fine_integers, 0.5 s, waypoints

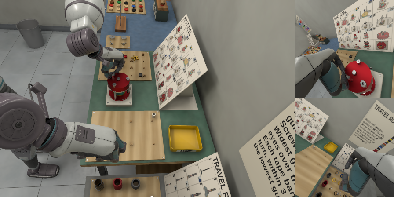R 572 -404 228, 1 0 -100, 100 -1 1, 10, tips 24 37 133, 26 79 135, 9 55 92. L 584 35 105, 0 0 -100, -63 -78 0, 0, tips 24 -43 132, 27 -73 134, 9 -55 92. Base. Camera 643 -603 728, 11 62 -78, 99 -7 8
57169,-40433,22837,22295,22050,56,997,2416,3667,13275,2601,7938,13511,899,5469,9233,58437,3482,10524,-29625,10405,-7,45,2426,-4313,13216,2699,-7318,13370,858,-5480,9185,0,0,0

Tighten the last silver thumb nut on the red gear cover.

57199,-40435,22857,22294,22050,60,1032,2422,3674,13275,2553,7915,13493,894,5472,9247,58859,3574,10555,-23945,20450,-32,0,2600,-5879,12473,2980,-5913,12792,836,-5419,8758,9,-1,1
